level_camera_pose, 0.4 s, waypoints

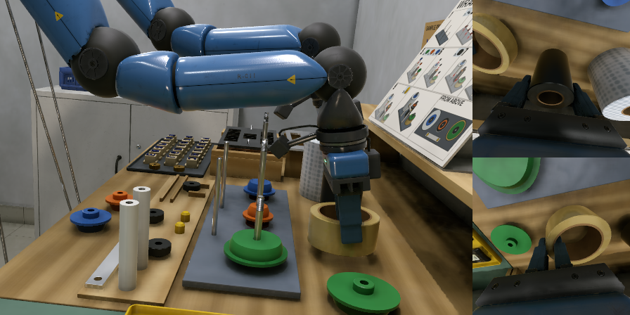R 184 243 600, 21 98 -2, 7 1 100, 17. L 216 194 783, 34 94 -3, 7 1 100, 78. Base. Camera 303, 2 24 97, 100 -8 0
R546561400521598498507501600017 L554549446534594497507501600078 B500500500

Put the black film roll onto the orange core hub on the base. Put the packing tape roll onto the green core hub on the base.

R538535396521598498507500600000 L548515443534594497507501600068
